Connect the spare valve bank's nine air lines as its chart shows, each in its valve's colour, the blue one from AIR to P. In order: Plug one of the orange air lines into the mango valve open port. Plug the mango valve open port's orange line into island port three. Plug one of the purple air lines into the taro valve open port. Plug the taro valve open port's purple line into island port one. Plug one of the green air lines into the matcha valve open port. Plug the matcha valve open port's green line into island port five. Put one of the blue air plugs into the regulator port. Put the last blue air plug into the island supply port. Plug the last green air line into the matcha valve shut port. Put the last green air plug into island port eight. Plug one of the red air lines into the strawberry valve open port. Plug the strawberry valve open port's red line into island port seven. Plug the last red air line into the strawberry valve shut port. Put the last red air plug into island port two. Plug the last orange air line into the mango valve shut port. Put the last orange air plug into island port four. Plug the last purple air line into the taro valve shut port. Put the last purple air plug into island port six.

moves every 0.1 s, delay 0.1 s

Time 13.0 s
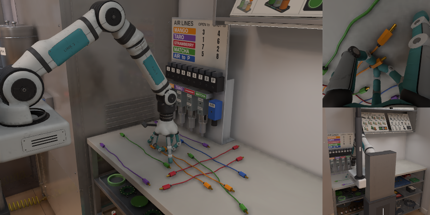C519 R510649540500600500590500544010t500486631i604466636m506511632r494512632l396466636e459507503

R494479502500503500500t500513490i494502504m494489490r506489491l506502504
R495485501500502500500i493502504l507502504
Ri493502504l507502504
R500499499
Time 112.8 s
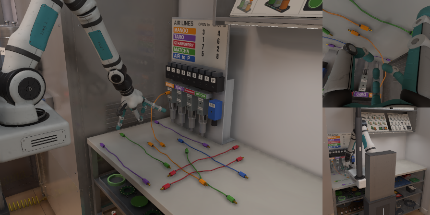C519 R481617560533587536485467593028t500478632i611464631m513518632r487518633l389464631e425477493

hold
hold
R500499498500499500500
R503501498498494499500
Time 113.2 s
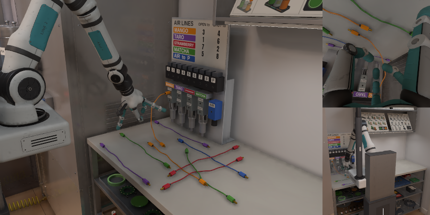C519 R481617560533587536484467593028t500478632i611464631m513518632r487518633l389464631e425477493

R506503497497489499500
R510505495495482501500
R512506494494476502500
R513507494493473501500
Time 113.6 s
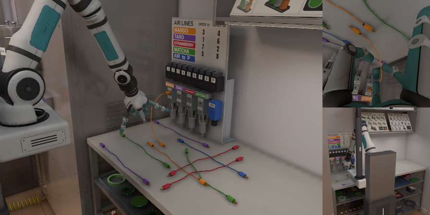C519 R485619559523590537460474588028t500478632i611464631m513518632r487518633l389464631e430479493

R513508494492472499500
R513508494492472497500
R513507495492472496500
R513507495492472496500
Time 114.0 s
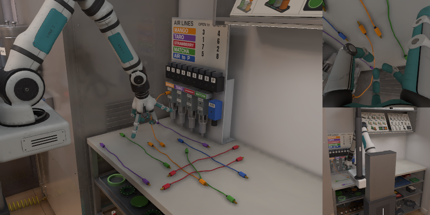C519 R490623557512593534429484569028t500478632i611464631m513518632r487518633l389464631e436483494

R513507495492472496500
R512507495492472496500
R512507496492471496500
R512507496492471497500
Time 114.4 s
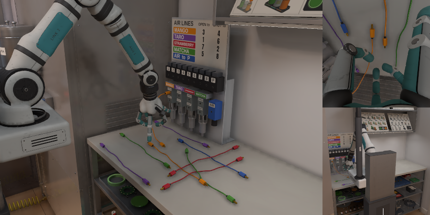C519 R495626556505597525406496533028t500478632i611464631m513518632r487518633l389464631e442487496

R512507496492472497500
R512507495491472497500
R511507495491472498500
R510506496492474498500
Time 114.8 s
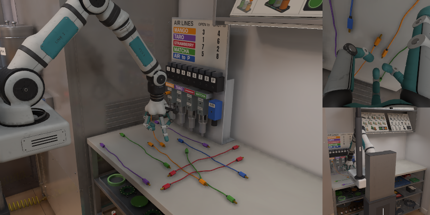C519 R501630554500599513401501490028t500478632i611464631m513518632r487518633l389464631e446493500

R509505497492477499500
R507504497493482499500
R505503498495487499500
R503501498497492500500
